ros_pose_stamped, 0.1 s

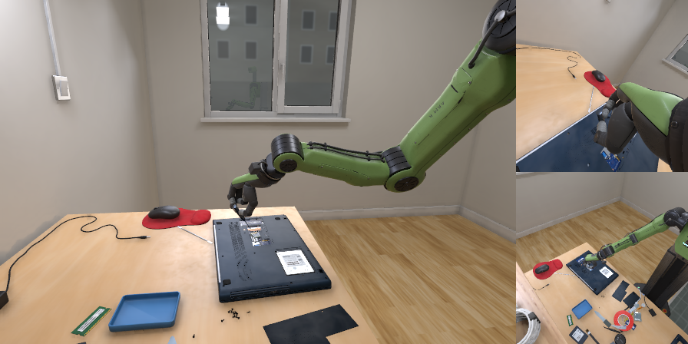R 514 -423 876, 19 1 -98, 52 -85 9, 1, tips 18 35 106, 19 56 108, 6 45 66, -10 42 59. Camera 543 244 1181, -11 -96 -27, -99 12 1
pose: {position: {x: 0.5136, y: -0.4233, z: 0.8761}, orientation: {x: 0.957, y: 0.273, z: 0.092, w: 0.021}}
gripper: {position: 0.0010}
thumb: {thumb_x: 0.0176, thumb_y: 0.0345, thumb_z: 0.1058}
index: {index_x: 0.0190, index_y: 0.0565, index_z: 0.1078}
middle: {middle_x: 0.0065, middle_y: 0.0445, middle_z: 0.0664}
ring: {ring_x: -0.0100, ring_y: 0.0420, ring_z: 0.0591}

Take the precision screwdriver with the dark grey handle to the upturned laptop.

pose: {position: {x: 0.5128, y: -0.4019, z: 0.8597}, orientation: {x: 0.963, y: 0.231, z: 0.138, w: -0.016}}
gripper: {position: 0.0005}
thumb: {thumb_x: 0.0176, thumb_y: 0.0364, thumb_z: 0.1050}
index: {index_x: 0.0195, index_y: 0.0534, index_z: 0.1059}
middle: {middle_x: 0.0065, middle_y: 0.0445, middle_z: 0.0665}
ring: {ring_x: -0.0100, ring_y: 0.0423, ring_z: 0.0587}
